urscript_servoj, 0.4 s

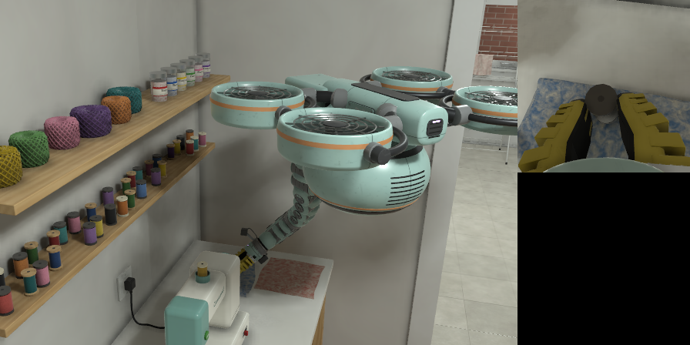R joints -14 3 11 9 91 -20 -119, 519 113 55, 23 75 -62, 95 -30 0, 23. Torso joints 784. Camera -1078 975 1109, 80 -48 -35, -50 -86 2
servoj([-0.2469, 0.0498, 0.1857, 0.1632, 1.5822, -0.3493, -2.0838])
rq_move(187)
set_torso([0.784])

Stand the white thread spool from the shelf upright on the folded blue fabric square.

servoj([-0.2241, 0.0729, 0.1707, 0.1259, 1.5836, -0.3505, -2.1897])
rq_move(209)
